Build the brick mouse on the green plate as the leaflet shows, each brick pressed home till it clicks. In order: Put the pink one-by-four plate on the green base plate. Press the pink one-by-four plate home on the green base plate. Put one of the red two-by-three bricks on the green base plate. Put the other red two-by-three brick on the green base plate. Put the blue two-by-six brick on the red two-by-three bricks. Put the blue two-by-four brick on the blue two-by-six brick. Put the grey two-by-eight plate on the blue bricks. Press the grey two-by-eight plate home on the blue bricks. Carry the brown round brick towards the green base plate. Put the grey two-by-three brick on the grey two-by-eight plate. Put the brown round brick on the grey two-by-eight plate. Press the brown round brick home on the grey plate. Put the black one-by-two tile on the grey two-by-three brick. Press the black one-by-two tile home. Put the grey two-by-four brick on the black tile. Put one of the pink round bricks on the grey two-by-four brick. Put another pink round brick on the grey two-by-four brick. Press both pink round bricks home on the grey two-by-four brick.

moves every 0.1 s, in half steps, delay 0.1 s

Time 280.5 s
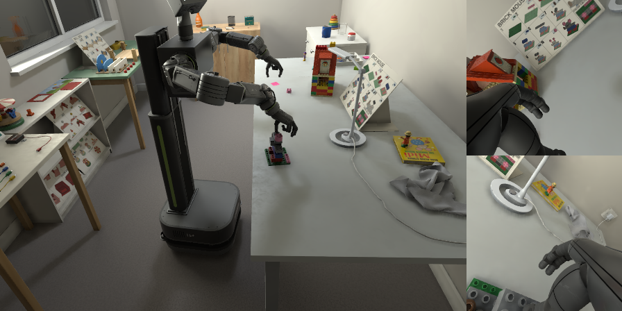C533 R543664541500600500598500481048t512509604i520570605m506570605r492534555l482533549e476591490 L546652690500600500400500501052t513493604i520429605m506428605r492466555l482467550e462603735

R497516499
R496518497t501500500
hold
R498516496t502500501
R498508496t503499501
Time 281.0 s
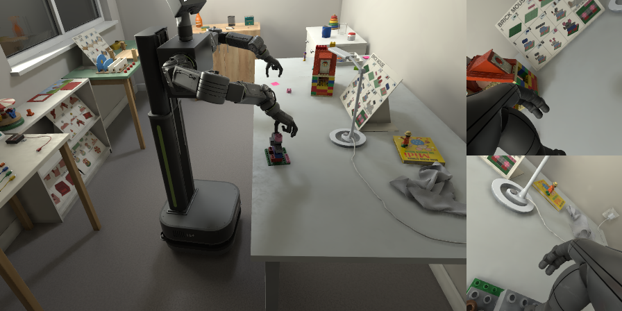C533 R543664541499600500598501481048t511509604i520570605m506570605r492534556l482533550e477590490 L546652690500600500400500501052t513493604i520429605m506428605r492466555l482467550e462604735

R496500497498500496500
R496490497
R496482497t503499501
R497480499
Rt500501500
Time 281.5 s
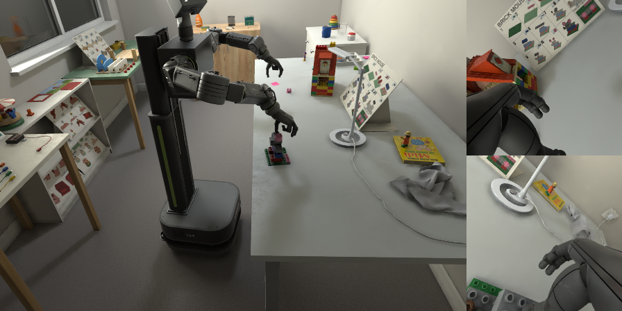C533 R543663540500600500598500481049t514508605i520570605m506570605r492534556l482533550e476590490 L547652690500600500400500501052t513493604i520429605m506428605r492466555l482467550e462604735

Rt499501499
hold
Rt499500500
R497498499 Li500501500
R497488499 Lt500495500i499503500m500503499
R497476499 L499500503t500499500i500501500m500502500
